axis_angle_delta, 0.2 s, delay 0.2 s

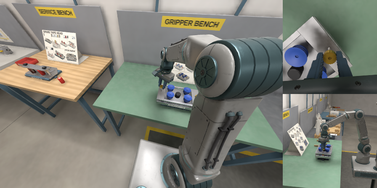R 489 149 137, 0 0 -100, 55 83 0, 25. Base. Head 14 49. Camera -1 170 589, 64 16 -75, 25 -97 0

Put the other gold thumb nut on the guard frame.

position: -0.2 0.0 -0.9; rotation: -0.01 0.03 1.00 4.8; gripper: 0.0
base: 0.0 0.0 0.0
head: -0.1 0.0
